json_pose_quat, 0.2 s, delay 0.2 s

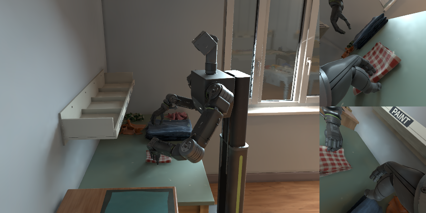R 314 -298 152, 13 5 -99, 94 30 14, 30, tips 12 18 104, 18 61 105, 3 61 105, -10 61 102, -23 63 92. L 361 -33 15, -2 -12 -99, 18 98 -12, 28, tips 13 -18 105, 18 -59 105, 3 -59 105, -11 -57 102, -23 -60 92. Base. Camera 601 1492 867, -16 -94 -31, -98 18 -2
{"right": {"position": [0.314, -0.298, 0.152], "rotation": [0.040, 0.589, 0.805, 0.058], "gripper": 0.030, "thumb": [0.012, 0.018, 0.104], "index": [0.018, 0.061, 0.105], "middle": [0.003, 0.061, 0.105], "ring": [-0.010, 0.061, 0.102], "little": [-0.023, 0.063, 0.092]}, "left": {"position": [0.361, -0.033, 0.015], "rotation": [0.005, -0.089, -0.994, 0.060], "gripper": 0.028, "thumb": [0.013, -0.018, 0.105], "index": [0.018, -0.059, 0.105], "middle": [0.003, -0.059, 0.105], "ring": [-0.011, -0.057, 0.102], "little": [-0.023, -0.060, 0.092]}, "base": [0.000, 0.000, 0.000]}

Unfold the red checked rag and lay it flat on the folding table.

{"left": {"position": [0.359, -0.046, 0.015], "rotation": [0.005, -0.090, -0.994, 0.062], "gripper": 0.015, "thumb": [0.013, -0.025, 0.105], "index": [0.018, -0.052, 0.105], "middle": [0.003, -0.051, 0.105], "ring": [-0.011, -0.047, 0.102], "little": [-0.023, -0.052, 0.092]}}
